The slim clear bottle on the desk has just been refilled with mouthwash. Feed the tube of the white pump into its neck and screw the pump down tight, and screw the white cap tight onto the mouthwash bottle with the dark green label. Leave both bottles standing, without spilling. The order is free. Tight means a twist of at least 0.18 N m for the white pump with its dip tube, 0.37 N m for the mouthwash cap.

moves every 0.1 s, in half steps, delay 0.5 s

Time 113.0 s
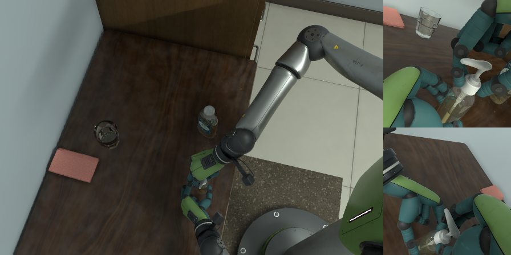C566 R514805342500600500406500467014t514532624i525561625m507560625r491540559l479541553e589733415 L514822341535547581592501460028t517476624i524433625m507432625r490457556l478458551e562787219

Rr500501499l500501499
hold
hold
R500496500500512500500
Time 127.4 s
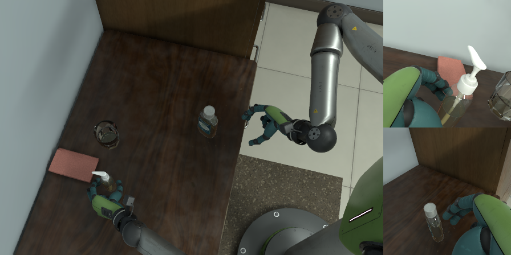C566 R547771369437577492489501599064t515507625i523586626m506586625r490540566l479539560e603725427 L440821343499555584600504499059t516490625i523416626m507416625r490459560l478460554e533776257

L499496484
L501490483r500499501
L502486477
L500482471
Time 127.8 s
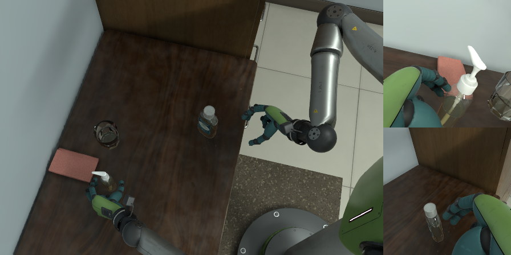C566 R547771369437577492489501599064t515507625i523586626m506586625r490540566l479539560e603725427 L440821343499555584600504499066t515494625i523413626m506413625r490461565l479461559e533776256

L500474463
L502470456
L507462446
L515452437
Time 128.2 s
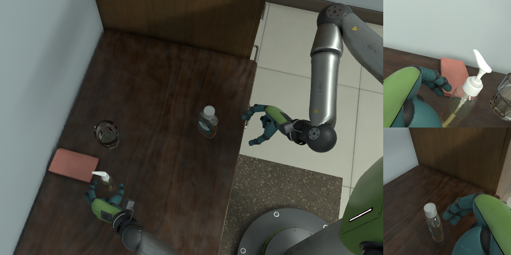C566 R547771369437577492489501599064t515507625i523586626m506586625r490540566l479539560e603725427 L440819338499555584600504499066t515494625i524413626m506413625r490460566l478461560e533777252

L522448438
L525448443
L524456454
L522462460
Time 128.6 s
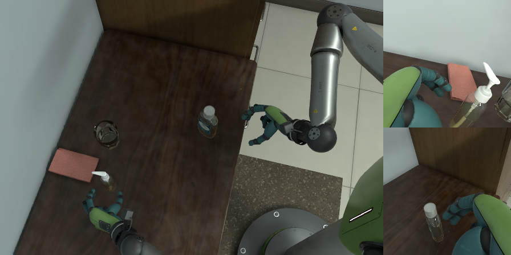C566 R547771369437577492489501599064t515507625i523586626m506586625r490540566l479539560e603725427 L441813329499555583600504499066t515494625i524413626m506413625r490460566l478461560e535777241

L518472470
L514476475
L510486483
L502494493
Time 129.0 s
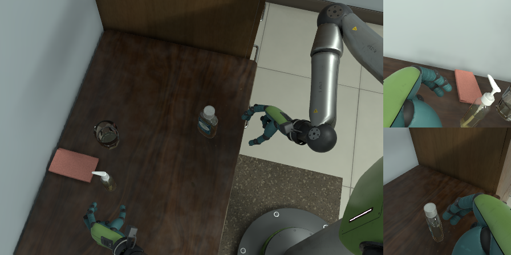C566 R547771369437577492489501599064t515507625i523586626m506586625r490540566l479539560e603725427 L446801316499555583600504499066t515494625i524413626m506413625r490460566l478461560e539776226

hold
L500500500
hold
hold
